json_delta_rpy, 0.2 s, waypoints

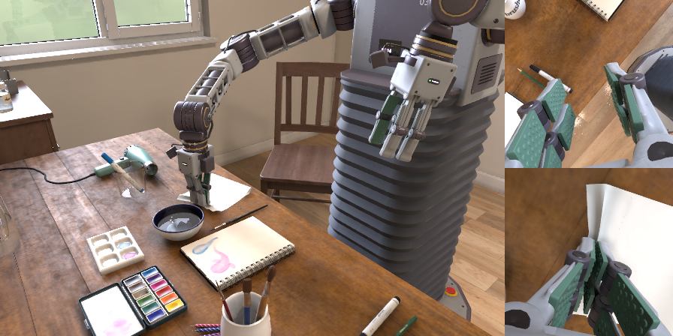R 610 -232 19, 0 0 -100, -96 -26 0, 2. L 472 222 289, 21 -15 -97, -57 -82 0, 45. Camera 1019 552 535, -54 -72 -44, -80 61 -2

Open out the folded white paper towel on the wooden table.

{"right": {"position": {"x": -3.0, "y": -1.0, "z": 58.0}, "rotation": {"roll": 0.1, "pitch": -0.2, "yaw": -0.5}, "grip": 0.00}, "left": {"position": {"x": 0.2, "y": -0.1, "z": -0.4}, "rotation": {"roll": -0.4, "pitch": -0.6, "yaw": -0.2}}}
